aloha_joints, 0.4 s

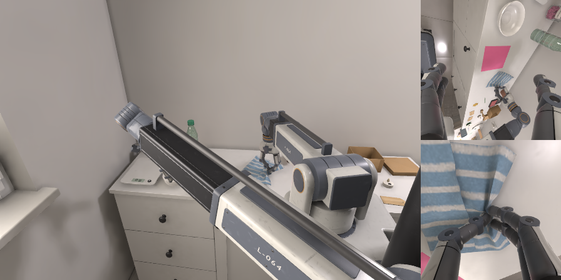R joints 73 86 52 -4 -88 132, 167 -616 829, -7 3 -100, -90 43 8, 0, tips 0 -8 145, 12 4 146, -12 6 146. L joints -35 102 232 33 -92 140, 521 -327 1039, -21 -52 -83, 23 -85 47, 126, tips 0 75 145, 12 -74 147, -12 -74 147. Torso joints 601. Camera 242 363 1478, 18 -87 -46, -98 -17 -5
[-0.617, 1.774, 0.232, 0.572, -1.609, 2.435, 1.00, 0.000, 0.075, 0.145, 0.012, -0.074, 0.147, -0.012, -0.074, 0.147, 1.282, 1.493, 0.052, -0.063, -1.538, 2.304, 0.00, 0.000, -0.008, 0.145, 0.012, 0.004, 0.146, -0.012, 0.006, 0.146, 0.601]

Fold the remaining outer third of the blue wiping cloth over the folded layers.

[-0.617, 1.774, 0.232, 0.572, -1.609, 2.435, 1.00, 0.000, 0.075, 0.145, 0.012, -0.074, 0.147, -0.012, -0.074, 0.147, 1.147, 1.543, 0.123, -0.243, -1.816, 2.408, 0.00, 0.000, 0.000, 0.141, 0.012, -0.002, 0.143, -0.012, 0.000, 0.143, 0.601]
